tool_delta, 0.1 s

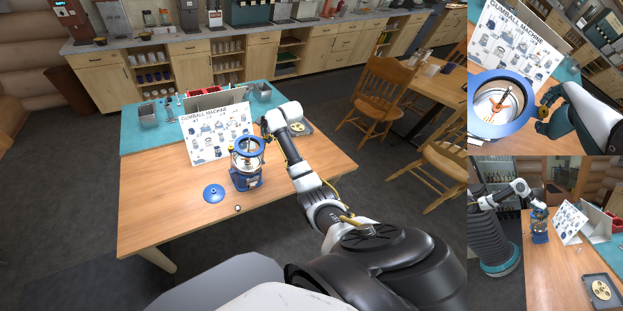R 151 551 607, 1 100 -1, -25 1 97, 35, tips 15 22 124, 24 72 125, 6 72 125, -10 40 66, -22 40 59. Base. Head -25 48. Camera 839, 0 74 67, 100 0 0

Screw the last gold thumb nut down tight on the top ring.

R499500500499502445499t499500500i500500500m500500500r500500500l501499501 B500500500 E501500
